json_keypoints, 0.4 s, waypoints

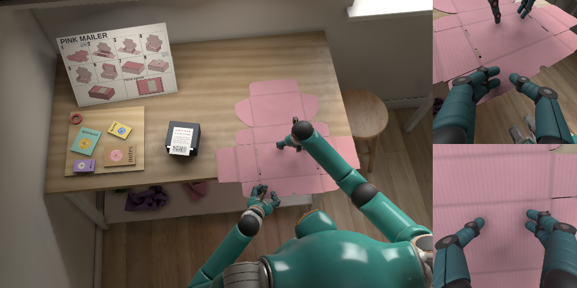R 542 -25 821, 22 -4 -97, 0 -100 4, 71, tips 0 -44 146, 12 44 147, -12 44 147. L 361 99 829, 66 -42 -62, -52 -85 2, 14, tips 0 16 144, 12 -16 146, -12 -15 146. Base. Camera -128 297 2286, 44 -2 -90, -9 -100 -3
{"right": {"points": [514.8, -19.7, 938.3, 541.9, 20.8, 819.5, 541.6, -70.5, 823.5], "thumb": [0.0, -44.4, 145.5], "index": [11.5, 44.2, 146.6], "middle": [-11.5, 43.9, 147.0]}, "left": {"points": [281.7, 150.2, 902.9, 352.2, 84.6, 829.2, 370.3, 113.9, 828.5], "thumb": [0.0, 16.0, 144.4], "index": [11.5, -16.2, 145.9], "middle": [-11.5, -14.8, 145.7]}, "base": [0.0, 0.0, 0.000]}

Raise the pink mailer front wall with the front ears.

{"right": {"points": [515.1, -20.5, 923.9, 541.9, 21.5, 804.9, 541.6, -73.1, 809.1], "thumb": [0.0, -47.0, 145.3], "index": [11.5, 44.9, 146.6], "middle": [-11.5, 45.5, 146.6]}, "left": {"points": [235.0, 146.9, 842.3, 299.2, 67.3, 777.6, 320.2, 90.6, 777.3], "thumb": [0.0, 16.8, 146.1], "index": [11.5, -15.7, 146.8], "middle": [-11.5, -15.6, 146.8]}, "base": [-0.1, 0.1, 0.000]}
